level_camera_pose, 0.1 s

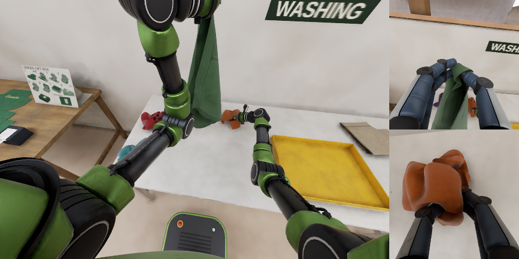R 323 729 664, 9 79 61, 99 0 -14, 0, tips 0 -7 147, 12 6 148, -12 4 146. L 25 68 506, 13 14 98, 99 0 -14, 0, tips 0 6 146, 12 -4 147, -12 -3 147. Base. Head 8 52. Camera 790, 0 79 61, 100 0 0
R581682416509579561599500486000t500500500i500500500m500500500 L506517377513514598599500486000t500500500i500500500m500500500 B500500500 E500500

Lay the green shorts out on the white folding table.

R585682423510572569599500486000t500523487i500480490m500486492 L506517376513513598599500486000t500468478i500525485m500526484
